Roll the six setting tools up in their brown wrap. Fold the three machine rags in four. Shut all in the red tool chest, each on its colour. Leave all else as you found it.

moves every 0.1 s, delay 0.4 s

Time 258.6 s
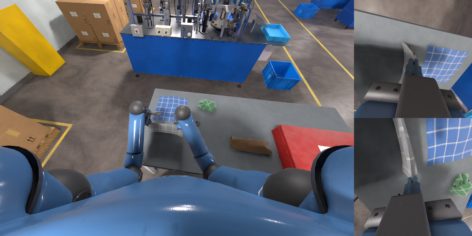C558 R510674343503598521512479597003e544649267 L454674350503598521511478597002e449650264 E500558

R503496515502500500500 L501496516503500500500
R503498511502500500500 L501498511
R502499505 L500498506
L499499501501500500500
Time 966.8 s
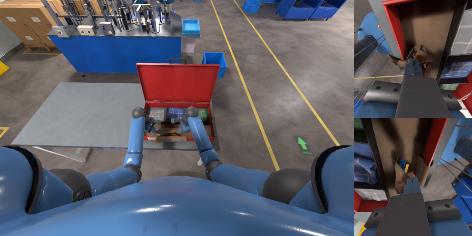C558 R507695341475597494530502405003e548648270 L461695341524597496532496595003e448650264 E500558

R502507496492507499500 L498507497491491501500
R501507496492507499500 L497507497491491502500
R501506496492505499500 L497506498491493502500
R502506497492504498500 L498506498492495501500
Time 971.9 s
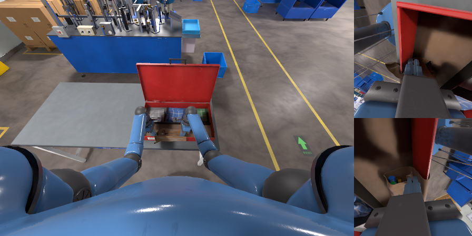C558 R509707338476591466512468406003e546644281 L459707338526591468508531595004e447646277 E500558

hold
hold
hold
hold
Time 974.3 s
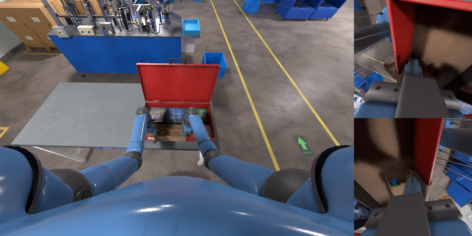C558 R510709338475591466512468406003e546644281 L460710339525591467508532595004e447645279 E500558

R504508498 L496503501
R500499500500500500500 L500499500500500500500
hold
hold
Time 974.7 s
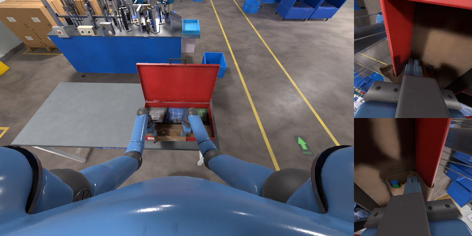C558 R510711338475591467512469406003e546644282 L460712339526591467508532595004e447645280 E500558

R501501500
hold
hold
hold
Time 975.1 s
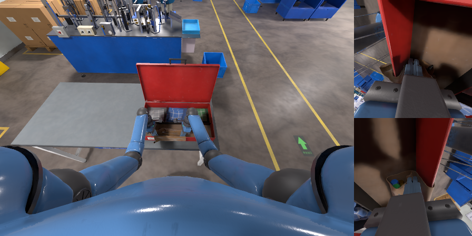C558 R510711338474591467512469406003e546644282 L461712339527591467508532595004e447645279 E500558

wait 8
R501501500 L499500500500500501509
R501501501500500499514 L499501501500501501515
R501501502500500498506 L499501501500501501504
R500500502500500498507 L500500501500501502497
R499499501
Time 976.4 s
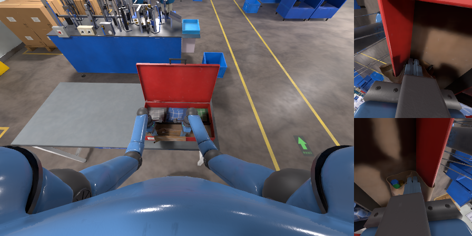C558 R510711338474591467512469406003e546644282 L461712339526591467508532595004e447645279 E500558

R499499500500499499506 L501499499
L501499500500500500503
hold
R500500501
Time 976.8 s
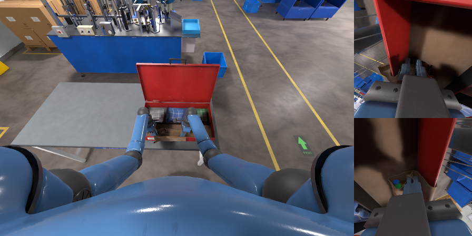C558 R510711339476591466511468406007e546644282 L461712339524591467508532594010e448645279 E500558

L500500501
hold
hold
hold
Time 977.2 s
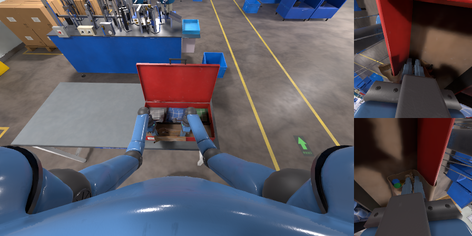C558 R510711339477591466512468406011e545643283 L461712339524591467508532594010e448645280 E500558

hold
R504498502 L496497502500500500504
R508495503500501500505 L492494504
R510492504 L490491505
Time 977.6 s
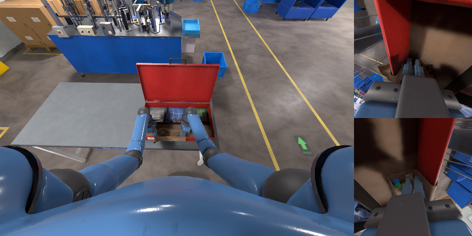C558 R510711339477591466512468406011e545643283 L461712340524591467508532594010e448645280 E500558

R512490504500500501500 L490489504501501500500
R512488503504497501500 L490487503504503499497
R511487502507494500500 L491485501507506499500
R509485502509492500500 L492483501509507498500
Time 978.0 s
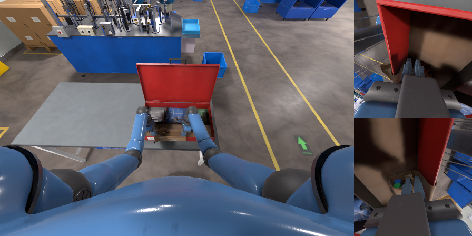C558 R512709340476591466511468406011e546643283 L458710341524591467508532594014e447644281 E500558

R508483502510492500500 L492482501510508498500
R507484502510491500500 L494484502510508498505
R505487501510490500504 L496487502510509499506
R504489501509490499500 L497489502509510500500
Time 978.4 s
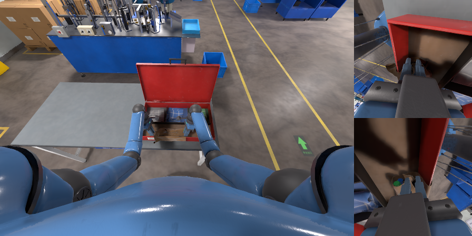C558 R517704342477593472517475405016e548644281 L454704342524593473515524596014e446645279 E500558

R503490501509489499500 L498490501508511500507
R503491500509488498500 L499490499508512501500
R502492499508488498503 L500490498508512501500
R502491498508488498500 L500491497508512501500
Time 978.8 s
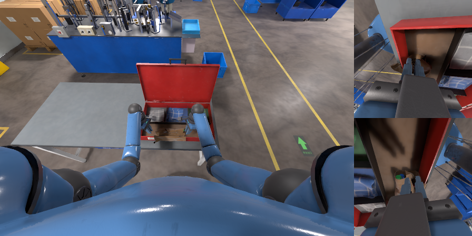C558 R520697342480597484531491405016e549647275 L452697343523596485528508596011e446647273 E500558

R503492497508489498500 L500492497508511501503
R502492496509488498500 L500493496507511501500
R502493495509488498503 L500493496507512501500
R501494495508489498500 L499494495508512501500
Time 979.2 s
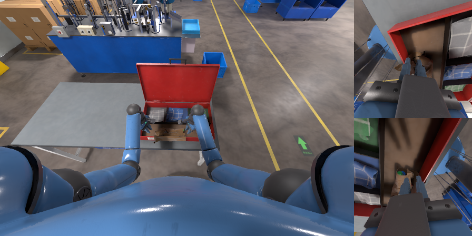C558 R521693342485599494548502412020e550648270 L451693343520598493545497589018e446649269 E500558

R501495495508489498500 L499495495508511501500
R501496494508489498500 L500496495507510501500
R500497494507490498504 L500497495506510501503
R500498495506493499500 L500499496505508501500
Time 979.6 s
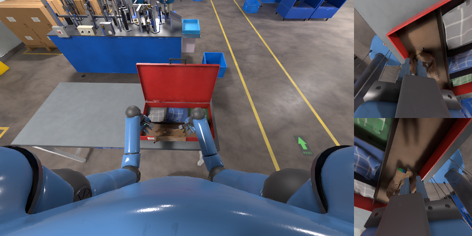C558 R522690341488599505563512423019e551650264 L451689341518598502560488579020e447650263 E500558

R500499497504495499500 L499499497503505500500
R500500499 L499500498502502500500
L500500500
L501500501500500500500
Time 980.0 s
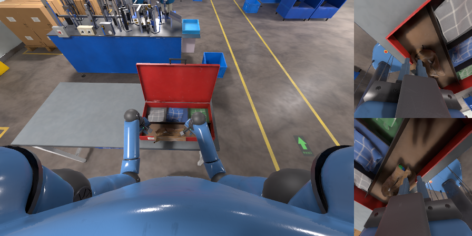C558 R522688338489598515574518436023e552651257 L451688339517598509572481567022e447651257 E500558

hold
hold
hold
hold
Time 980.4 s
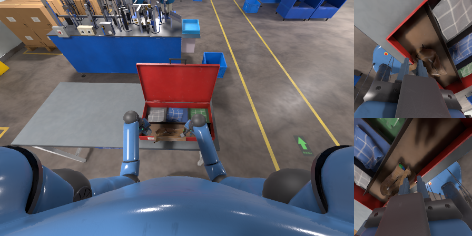C558 R522688338489598517577519439023e553652255 L451688339517598511574480564023e447652255 E500558

hold
hold
R500500497503498499500 L501500497500503501500
R499500493506495498505 L502499494501506502505
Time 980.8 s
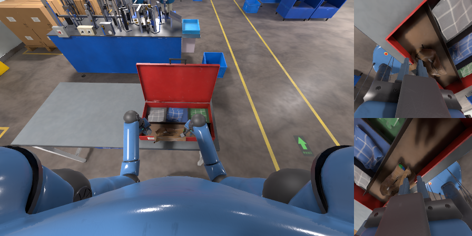C558 R522688338489598517577519438023e553652255 L451688339517598511574480564023e447651255 E500558

R498500490508494496500 L503499492502509503500
R498499489509493495503 L503499492502511504504
R498500490510492496500 L504500492502512504500
R498501491511493496500 L505500493503512503500
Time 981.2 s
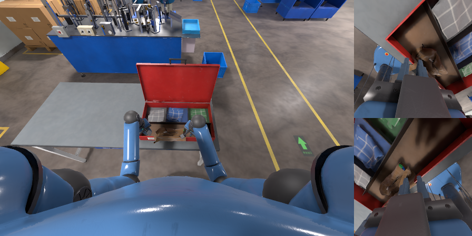C558 R522689336490598519578520441023e553652253 L451688338516598511576480561023e447651254 E500558

R498502491510493495500 L505500493503511503500
R497502491510492495500 L505500492502511504503
R497502492510492496500 L505499492502512504500
R497502493510493496504 L505500493502512504504
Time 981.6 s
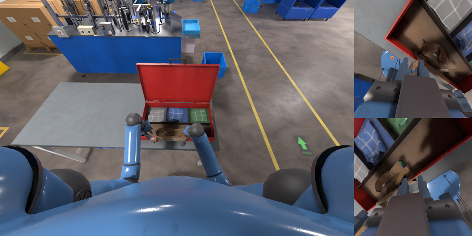C558 R521689332494594533585522453028e557652244 L453688335513598512587483547027e448652251 E500558

R497502493511494496500 L505501493501512504500
R497503493510495495505 L505501493501512504500
R497504493510496495500 L505502492501513503500
R498505493510496496500 L505502492500513503500
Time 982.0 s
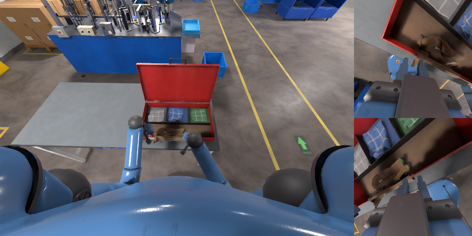C558 R520690329496589546592522467026e562651235 L455688331509599513595487530031e448652247 E500558

R497506493510496496500 L506503493500513504500
R497507494510497496503 L506504494501513504503
R497508495509496496500 L505505494501512504500
R497508496509496496500 L504505494501512504504
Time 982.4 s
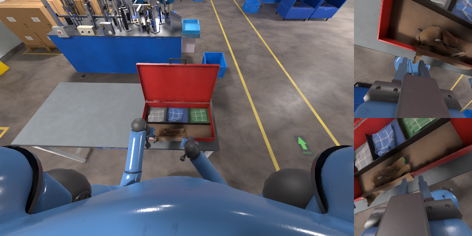C558 R519691326498580560595519477031e569650228 L458688328506599513599492511031e448652243 E500558

R498509496510496496500 L504505495500513503500
R498510497510496496500 L503505496500513503500
R497510499510497495500 L503505497501512503500
R497511501511498495505 L502505498501510503500
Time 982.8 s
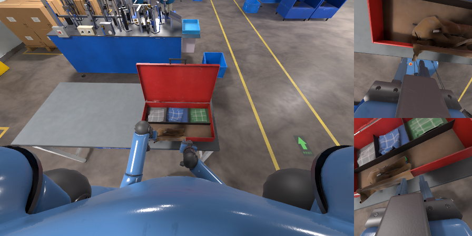C558 R518695323499571571598516486034e575648226 L460690325502599513600499491035e448652241 E500558

R498512502511498495500 L501506499500508502500
R498513502511498494500 L501507499500506501504
R498514502511498494497 L501507499500505501500
R498513502510498495500 L501506500500505501500
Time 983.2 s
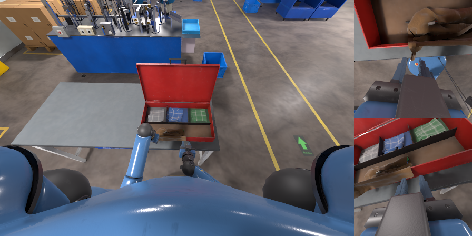C558 R517699322500559581599511493034e579647227 L462693324500599514596504472035e447652239 E500558

R499510502507499496500 L501505500500504500500
R500507502505499498500 L501503500500503500497
R500505501 L500502500
hold
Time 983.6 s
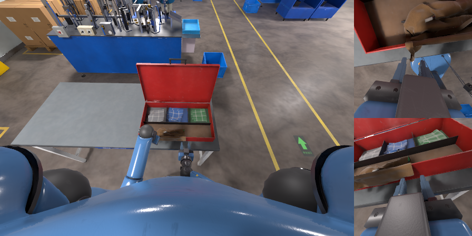C558 R516705323501544590600503497039e578648231 L462696323499599514593506463035e447652238 E500558

hold
hold
R500499499500500499500
hold
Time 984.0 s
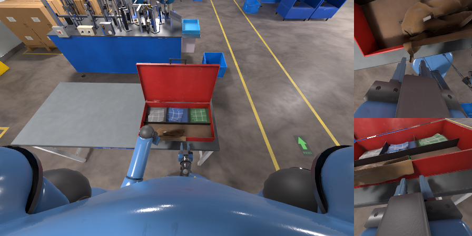C558 R516708324501538593600501499036e576649233 L462697323500599514591506460036e447652237 E500558

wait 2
R498500502 L500501500
R497500503500500500504 L499503500
R496500504 L498505500
R496500504 L498506500
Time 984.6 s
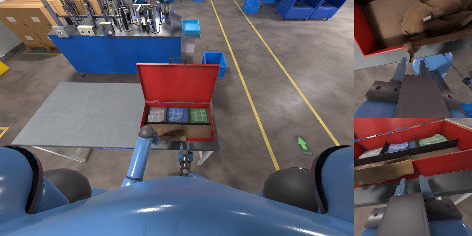C558 R516708324501538593600500498036e576649234 L462697323500599514591506460036e447652237 E500558

R498500505 L499507500
R499501505 L499507500
R499501505 L500507500
R499501505 L500506500
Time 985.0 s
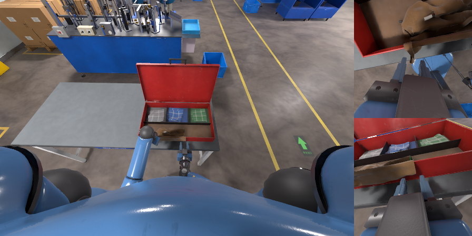C558 R514708325501538593600500499040e575649234 L462699323500599514591506460036e447652237 E500558

R500501504 L500506500
R500500504501500501503 L500506500
R500500503500500501503 L500505500
R500500502500500500503 L500503500
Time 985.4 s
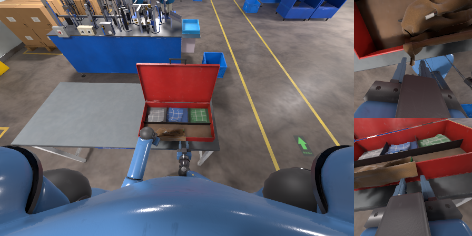C558 R514709328502538593600500498040e573650235 L462702324500599514591506460036e447652237 E500558

R500500501500500500503
R500500500500500500495
R500500500
hold
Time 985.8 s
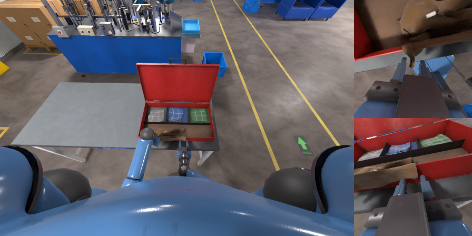C558 R513709329501538593600501498043e572650235 L462705324500599514591506460036e447652237 E500558

hold
hold
hold
hold
L500500500500499500493
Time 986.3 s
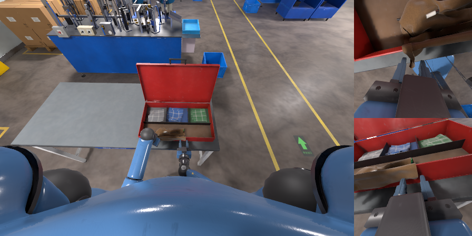C558 R513709330501537593600500499038e572650235 L462705324500599514591506460036e447652237 E500558

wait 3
L500500499500500500493
hold
L500500500500500500493
hold
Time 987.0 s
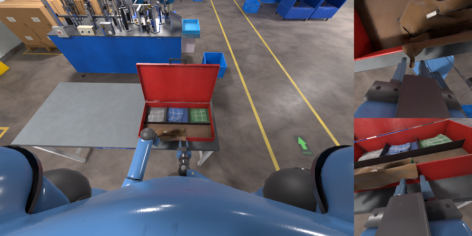C558 R513709330501537593600500499038e572650235 L462705324500599514592506460029e447652237 E500558

L500499500500500500494
hold
L500500500500500500497
hold
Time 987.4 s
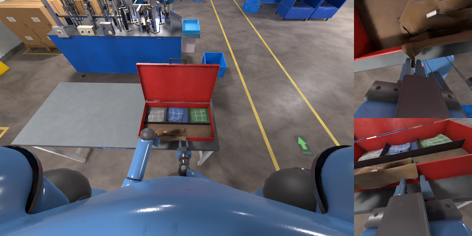C558 R513709330501537593600500499038e572650235 L462705323500599514592506460015e447652237 E500558

L500500500500500500497
hold
hold
hold
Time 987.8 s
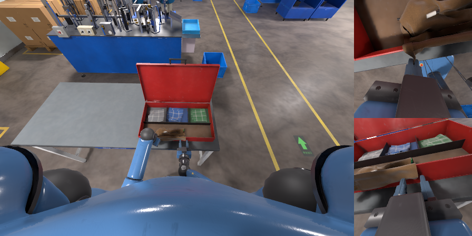C558 R513709330501537593600500499038e572650235 L462705323500599514592506460003e447652237 E500558

hold
R500499500
R500497501
R500497502
R500499502
R500500502
R500500502
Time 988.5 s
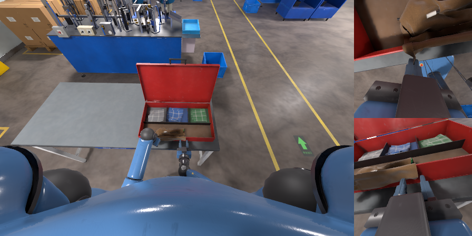C558 R513709330501537593600501499038e572650235 L462705324500599514592506460002e447652237 E500558

R500500502
R500500502
R500499502
R500499502500500500495
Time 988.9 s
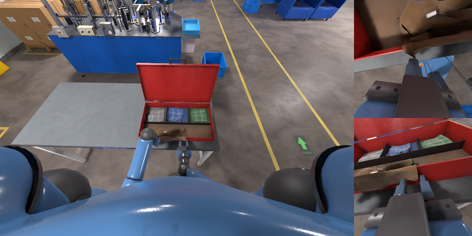C558 R513708330501537593600500499038e571650235 L462705324500599514592506460002e447652237 E500558

R500500502
hold
hold
R500500503500501500495
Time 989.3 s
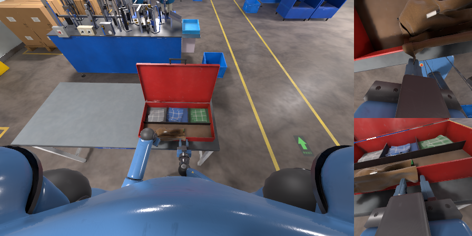C558 R513708331501537593600500499038e571650235 L462705324500599514592506460002e447652237 E500558

hold
R500500502500500500495
hold
R500500503500501500496
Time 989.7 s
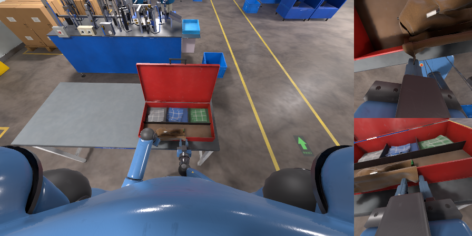C558 R514708332501537593600500499033e571650235 L462705324500599514592506460002e447652237 E500558

hold
hold
R500500502
hold
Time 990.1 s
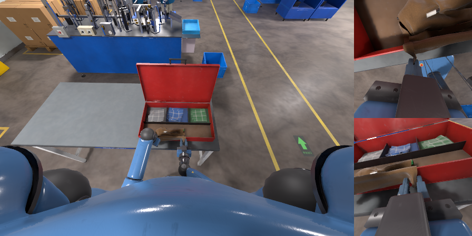C558 R513708332501537593600500499023e571650235 L462705324500599514592506460002e447652237 E500558

hold
R500499503
hold
R500500502
hold
